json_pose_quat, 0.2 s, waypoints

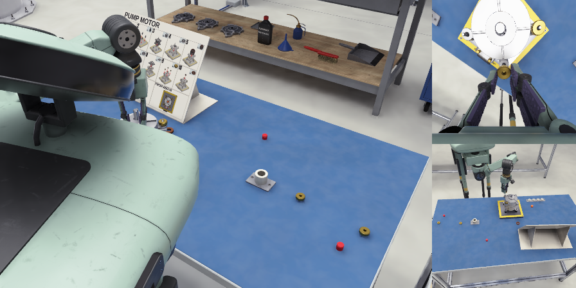R 567 130 197, 1 0 -100, 38 -92 0, 24. Base. Camera -195 -334 796, 76 24 -61, 30 -95 0
{"arm": {"position": [0.567, 0.130, 0.197], "rotation": [0.002, 0.981, 0.196, 0.003], "gripper": 0.024}, "base": [0.000, 0.000, 0.000]}

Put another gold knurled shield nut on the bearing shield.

{"arm": {"position": [0.567, 0.130, 0.186], "gripper": 0.012}, "base": [0.001, 0.000, 0.000]}
